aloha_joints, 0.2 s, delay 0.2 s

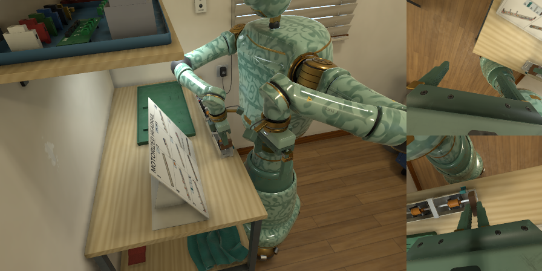R joints 84 2 -95 102 118 -100 -40, 299 73 89, -18 3 -98, 15 99 1, 13. L joints 106 91 -83 133 147 -128 89, 310 384 247, 0 1 -100, 0 -100 -1, 110. Torso joints 343. Base. Camera 639 789 735, -26 -75 -61, -93 37 -6
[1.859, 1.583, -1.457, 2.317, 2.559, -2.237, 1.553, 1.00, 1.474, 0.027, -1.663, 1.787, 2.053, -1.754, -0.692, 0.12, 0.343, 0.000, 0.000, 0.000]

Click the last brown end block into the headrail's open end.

[1.859, 1.583, -1.457, 2.316, 2.559, -2.237, 1.552, 1.00, 1.460, 0.027, -1.671, 1.785, 2.034, -1.747, -0.696, 0.00, 0.343, 0.000, 0.000, 0.000]
